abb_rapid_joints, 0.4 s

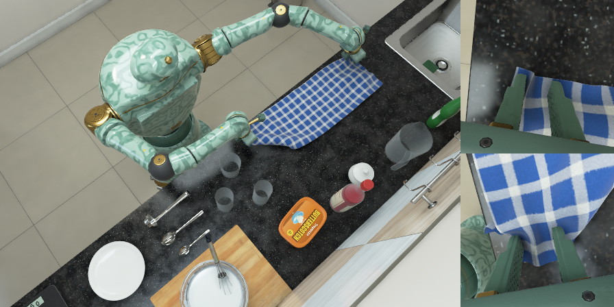R joints 119 -7 -95 83 -99 82 -25, 450 169 16, 0 27 -96, 100 0 0, 32. L joints -29 106 32 56 111 -86 -91, 468 767 17, 6 41 -91, 99 -11 1, 25. Torso joints 190. Camera 807 -209 1280, -26 21 -94, 64 77 -1
T_ROB_R: MoveAbsJ [118.6,-6.9,-94.8,82.7,-99.4,82.3,-25.4], vmax, fine, tool0;
T_ROB_R: g_MoveTo 32.5;
T_ROB_L: MoveAbsJ [-28.9,106.3,31.9,56.1,110.8,-86.5,-91.3], vmax, fine, tool0;
T_ROB_L: g_MoveTo 24.9;
Set_torso [189.6];

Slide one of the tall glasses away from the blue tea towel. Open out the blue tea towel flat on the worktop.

T_ROB_R: MoveAbsJ [118.5,-6.9,-95.1,82.5,-99.2,82.5,-25.7], vmax, fine, tool0;
T_ROB_R: g_MoveTo 22.5;
T_ROB_L: MoveAbsJ [-28.6,106.2,31.8,56.5,110.7,-86.6,-90.9], vmax, fine, tool0;
T_ROB_L: g_MoveTo 10.3;
